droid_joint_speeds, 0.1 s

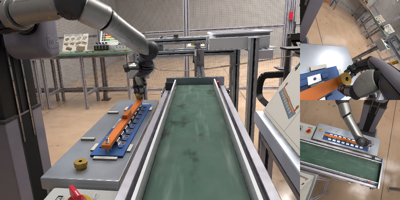R joints 98 24 53 83 -33 -51 -94, 452 4 892, 1 -1 -100, -49 87 -1, 22, tips 13 21 104, 20 57 105, 5 55 105, -8 36 47. Torso joints 830. Base. Camera 656 -964 1138, -16 95 -26, 99 15 -5

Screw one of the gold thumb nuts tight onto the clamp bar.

[0.70, -0.05, -0.90, 0.94, 0.14, 1.91, 1.75, 0.90, 0.000, 0.000, 0.000, 0.000, 0.000, 0.000, 0.000, 0.000, 0.000, 0.000, 0.000, 0.000, 0.000, 0.000, 0.000, 0.00]
